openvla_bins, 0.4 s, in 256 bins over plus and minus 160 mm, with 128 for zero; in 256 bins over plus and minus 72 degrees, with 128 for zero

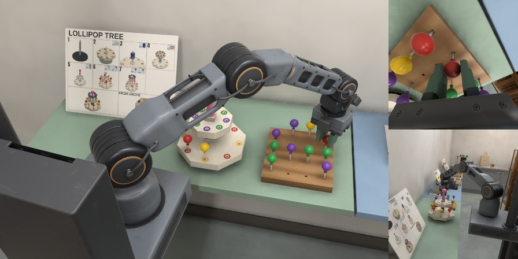R 391 26 1148, 5 77 64, 71 42 -56, 26. Base. Camera 894, -6 -74 -67

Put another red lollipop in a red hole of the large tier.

127 117 119 128 127 127 54 128 128 128
